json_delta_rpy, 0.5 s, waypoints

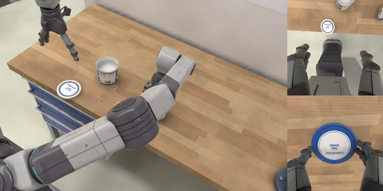R 662 -400 115, 0 1 -100, 0 100 1, 108, tips 0 -66 146, 12 60 146, -12 59 147. L 488 -45 335, 0 0 -100, 0 -100 0, 126, tips 0 75 145, 12 -74 147, -12 -74 147. Camera 28 -604 948, 57 25 -78, 50 -86 9

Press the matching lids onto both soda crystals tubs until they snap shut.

{"right": {"position": {"x": -0.2, "y": -0.2, "z": 2.9}, "rotation": {"roll": -0.2, "pitch": 0.2, "yaw": -0.3}, "grip": 0.74, "thumb": {"thumb_x": 0.0, "thumb_y": 42.4, "thumb_z": -0.1}, "index": {"index_x": 0.0, "index_y": -32.2, "index_z": 0.2}, "middle": {"middle_x": 0.0, "middle_y": -30.7, "middle_z": 0.1}}, "left": {"position": {"x": 0.3, "y": -0.6, "z": 0.7}}}
